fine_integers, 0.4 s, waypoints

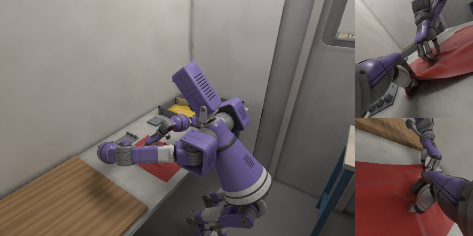R 477 69 815, 1 1 -100, 72 69 2, 38, tips 14 21 124, 21 73 125, 4 76 125, -13 72 122. L 581 158 823, 1 -44 -90, -2 90 -44, 0, tips 10 -40 124, 18 -50 125, 3 -50 127, -12 -47 122. Base. Camera -336 856 1760, 52 -68 -52, -80 -59 -2
47689,6885,81507,12331,28806,301,3829,1373,2132,12379,2103,7341,12530,391,7581,12517,-1268,7216,12184,58110,15780,82332,-303,30564,-6998,0,1016,-4009,12422,1774,-5001,12528,322,-5002,12736,-1204,-4724,12192,0,0,0

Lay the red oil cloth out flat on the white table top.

47394,7804,81088,12435,28758,381,3715,1488,2119,12384,2103,7212,12532,390,7338,12517,-1266,6728,12183,58017,16858,82121,-317,30583,-6983,0,1718,-6161,11585,1911,-3548,11915,473,-4024,12213,-1202,-4719,12193,26,3,0
